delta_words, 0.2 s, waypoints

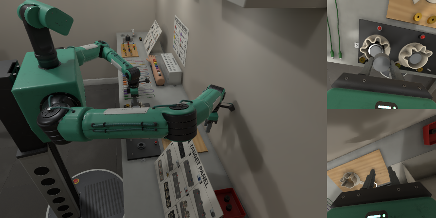R 250 708 747, -1 100 0, -1 0 -100, 38. L -165 798 1072, 0 100 0, 20 0 -98, 49. Base. Camera 900, 2 62 78, 100 -3 0

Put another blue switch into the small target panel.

R left 9 down 1 away 34 ccw 9 L away 1 close 10 B500500500
